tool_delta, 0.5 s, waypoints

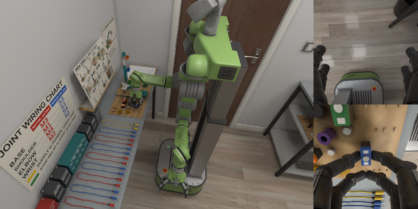R -123 1047 1021, -3 98 -17, 99 0 -16, 11, tips 18 -13 146, 18 14 146, -18 6 143, -18 -6 143. L 132 1060 395, -8 94 -34, -97 0 24, 126, tips 18 74 147, 18 -74 147, -18 -74 147, -18 74 147. Base. Camera 1082, 3 71 71, 100 -4 0

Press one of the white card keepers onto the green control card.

R500508512500500500489t500511495i500485494m500494498r500505497 L500500500 B500500500
